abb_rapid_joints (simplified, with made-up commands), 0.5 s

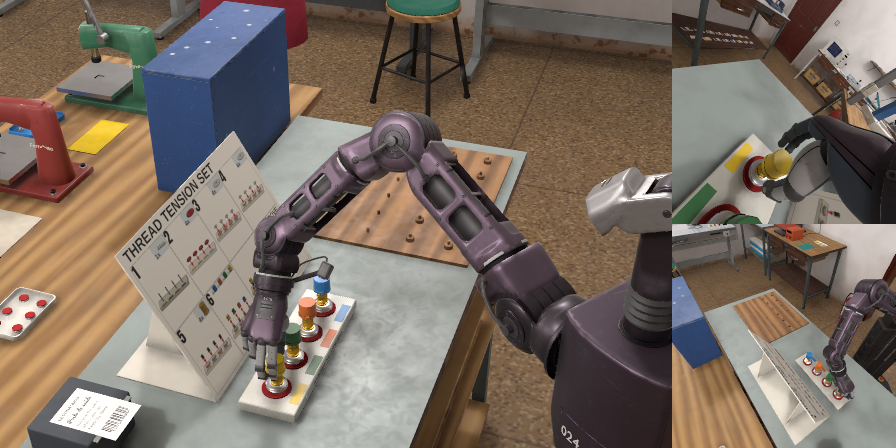R joints -5 125 -49 96 11 45 68, 324 -471 81, 0 0 -100, 75 66 0, 45, tips 13 10 104, 20 68 105, 5 68 105, -8 34 56, -18 33 50. Torso joints 606. Base. Camera 860 538 1127, -45 -69 -57, -83 56 -2
MoveAbsJ [-5.4,125.5,-48.8,95.8,11.3,45.0,67.6], v10, fine, tool0;
g_MoveTo 45.0;
Set_thumb [12.9,10.4,104.2];
Set_index [19.9,68.0,105.3];
Set_middle [5.1,68.2,105.5];
Set_ring [-8.3,33.7,55.5];
Set_little [-18.0,32.6,50.1];
Set_torso [606.2];
Set_base [0.0,0.0,0.0];

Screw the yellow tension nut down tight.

MoveAbsJ [-23.5,119.3,-25.8,76.9,-9.1,76.3,47.6], v200, fine, tool0;
g_MoveTo 44.8;
Set_thumb [13.0,10.5,104.2];
Set_index [19.9,68.0,105.4];
Set_middle [4.9,68.9,105.6];
Set_ring [-8.3,33.6,54.9];
Set_little [-17.9,32.6,50.2];
Set_base [-0.1,0.0,0.0];
